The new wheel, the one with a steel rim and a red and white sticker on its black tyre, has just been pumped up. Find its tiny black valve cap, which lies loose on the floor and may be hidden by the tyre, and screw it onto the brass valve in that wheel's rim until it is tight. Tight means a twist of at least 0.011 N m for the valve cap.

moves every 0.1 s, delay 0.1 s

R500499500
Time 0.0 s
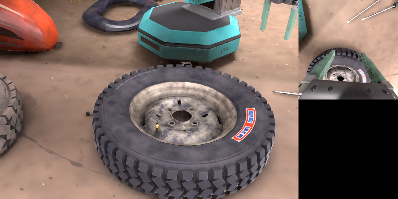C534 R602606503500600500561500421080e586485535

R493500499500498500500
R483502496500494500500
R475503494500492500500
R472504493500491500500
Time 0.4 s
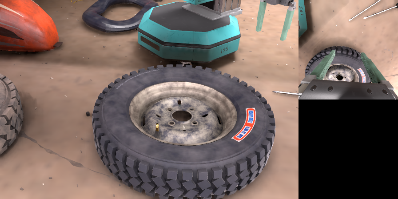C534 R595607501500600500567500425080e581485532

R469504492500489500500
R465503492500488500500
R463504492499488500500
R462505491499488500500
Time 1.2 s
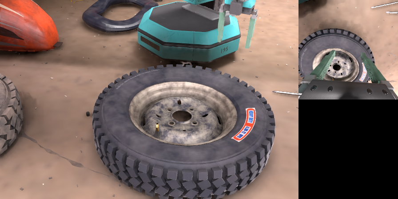C534 R563611493501600501589499455080e552488522

R458507492499486501500
R458507491500486501500
R458507489500486501500
R459506488499486501500
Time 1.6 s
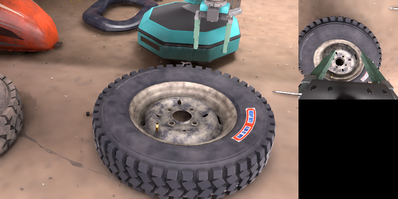C534 R544615488501600500597499475080e535492518

R459506490499486501500
R459505491500486501500
R460504491500486501500
R461503490499487501500e468511500
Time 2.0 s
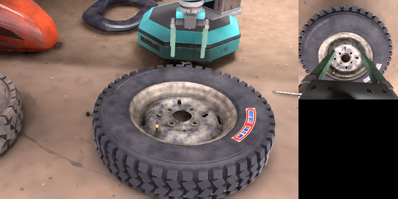C534 R526618483501600501600499497080e520496516

R463502491499487500500
R465502492500488500500
R466502492500489501500
R469503491500489501500
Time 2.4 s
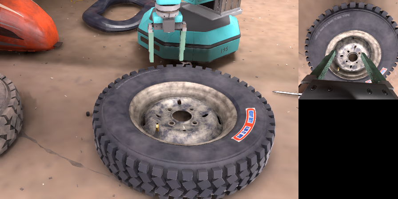C534 R509619478501600500598499517080e507501517

R473504493500490501500
R475502494499491501500
R483500496499494501500
R493500499
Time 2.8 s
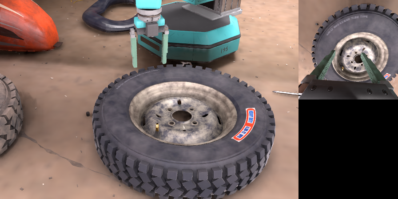C534 R500620476501600500596499528080e501504517

hold
hold
hold
hold
hold
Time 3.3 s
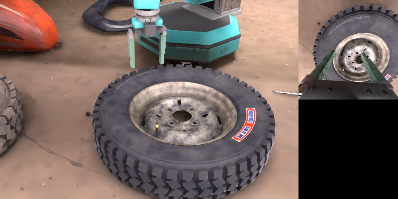C534 R499621476500600500596500528080e502504517

R501498500
hold
hold
R498499501500499500460
R486501502500496500460
